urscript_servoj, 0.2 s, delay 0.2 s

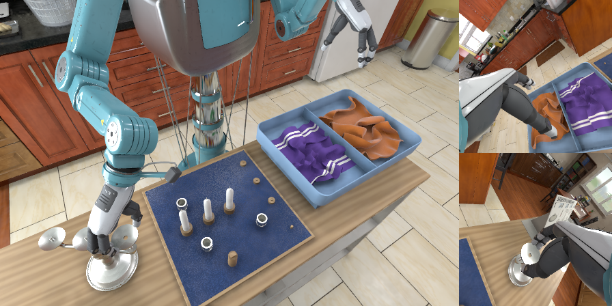R joints 9 41 2 91 5 -90 73, 402 -559 205, -1 1 -100, 21 -98 -1, 48, tips 15 16 124, 24 79 126, 6 79 125. L joints 30 1 -21 123 -3 -114 20, 448 126 372, 0 0 -100, -100 0 0, 96, tips 15 12 123, 21 -106 124, 4 -106 125. Torso joints 480. Base. Camera 702 -559 713, -46 46 -75, 69 72 2
servoj([0.1574, 0.7074, 0.0382, 1.5877, 0.0869, -1.5725, 1.2815]) # right
rq_move(127) # right
set_thumb([0.015, 0.016, 0.124]) # right
set_index([0.024, 0.079, 0.126]) # right
set_middle([0.006, 0.079, 0.125]) # right
servoj([0.5238, 0.0160, -0.3738, 2.1397, -0.0451, -1.9914, 0.3535]) # left
rq_move(0) # left
set_thumb([0.015, 0.012, 0.123]) # left
set_index([0.021, -0.106, 0.124]) # left
set_middle([0.004, -0.106, 0.125]) # left
set_torso([0.480])
set_base([0.000, 0.000, 0.0000])

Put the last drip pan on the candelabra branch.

servoj([0.1628, 0.6947, 0.0273, 1.5420, 0.0625, -1.5297, 1.2966]) # right
rq_move(166) # right
set_thumb([0.015, 0.020, 0.124]) # right
set_index([0.024, 0.077, 0.126]) # right
set_middle([0.007, 0.077, 0.125]) # right
